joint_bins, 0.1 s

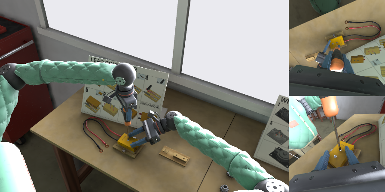R joints -65 114 60 118 164 -64 89, 582 -214 913, -39 83 -40, 91 42 0, 50. L joints 107 11 -79 102 -71 99 -137, 587 -193 1062, 0 -2 -100, 78 62 -1, 29. Torso joints 459. Base. Camera -182 -423 1858, 74 15 -65, 21 -98 1

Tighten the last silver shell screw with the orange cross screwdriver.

128 128 128 128 128 128 128 115 131 128 125 128 130 126 157 45 128 128 128 128
